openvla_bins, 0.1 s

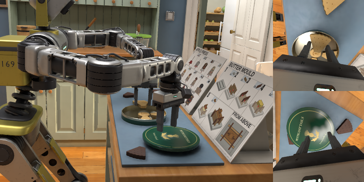R 102 115 1041, -5 96 27, -71 15 -68, 60. L 27 50 1367, -5 96 26, 99 2 14, 49. Base. Camera 471, 5 -96 -26

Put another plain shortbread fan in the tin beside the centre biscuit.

128 128 128 128 128 128 139 128 132 129 128 128 128 104 128 128 128
